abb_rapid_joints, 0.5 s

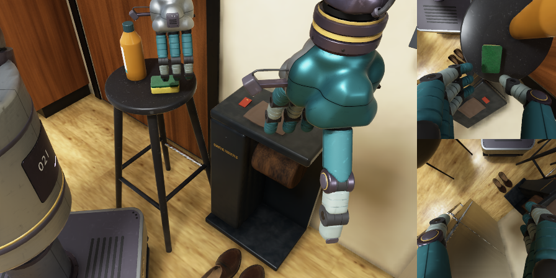R joints -3 35 -2 94 -24 54 -74, 711 -216 337, -1 0 -100, 0 100 0, 202, tips 0 -119 232, 37 116 235, 0 116 235, -37 116 235. L joints 35 27 13 125 -53 31 -65, 489 399 178, -1 0 -100, -3 100 0, 72, tips 0 51 232, 37 -49 235, 0 -49 234, -37 -49 234. Torso joints 80. Camera 510 -606 781, 6 73 -68, 100 -9 -1
T_ROB_R: MoveAbsJ [-3.2,34.7,-1.7,94.2,-23.5,54.3,-73.9], vmax, fine, tool0;
T_ROB_R: g_MoveTo 201.7;
T_ROB_R: Set_thumb [0.0,-119.1,232.1];
T_ROB_R: Set_index [36.8,116.4,234.7];
T_ROB_R: Set_middle [0.0,116.4,234.7];
T_ROB_R: Set_ring [-36.8,116.4,234.7];
T_ROB_L: MoveAbsJ [35.4,27.4,13.5,125.2,-53.5,30.9,-64.7], vmax, fine, tool0;
T_ROB_L: g_MoveTo 71.7;
T_ROB_L: Set_thumb [0.0,51.0,231.8];
T_ROB_L: Set_index [36.8,-49.0,234.6];
T_ROB_L: Set_middle [0.0,-49.0,234.5];
T_ROB_L: Set_ring [-36.8,-49.5,234.4];
Set_torso [79.5];

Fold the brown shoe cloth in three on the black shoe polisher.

T_ROB_R: MoveAbsJ [0.0,35.6,-1.6,89.4,-23.1,56.6,-78.2], vmax, fine, tool0;
T_ROB_R: Set_thumb [0.0,-119.0,232.1];
T_ROB_R: Set_index [36.8,116.3,234.7];
T_ROB_R: Set_middle [0.0,116.3,234.7];
T_ROB_R: Set_ring [-36.8,116.3,234.7];
T_ROB_L: MoveAbsJ [29.0,36.1,13.5,113.0,-50.3,36.1,-58.3], vmax, fine, tool0;
T_ROB_L: g_MoveTo 72.6;
T_ROB_L: Set_thumb [0.0,52.5,231.8];
T_ROB_L: Set_index [36.9,-49.2,234.6];
T_ROB_L: Set_middle [0.0,-48.5,234.4];
T_ROB_L: Set_ring [-36.9,-49.0,234.4];
